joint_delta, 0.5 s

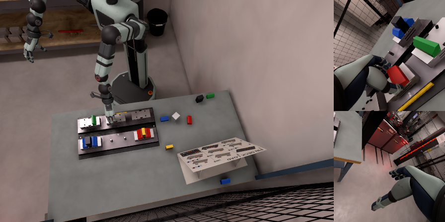R joints 153 19 32 109 38 -10 -9, 540 -159 1178, 0 0 -100, 100 0 0, 81, tips 13 -10 103, 18 89 104, 3 90 105, -11 90 102. L joints 129 6 -2 102 25 2 33, 547 342 993, -3 1 -100, -70 -71 1, 59, tips 13 -4 105, 18 -76 105, 3 -76 106, -11 -69 102. Torso joints 820. Base. Camera 788 819 2129, -38 -17 -91, -56 82 8

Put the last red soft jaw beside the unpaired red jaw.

R499500500499500500499500 L602604388610426581366512t500507500i500495500m500495500r500488500 B500500500
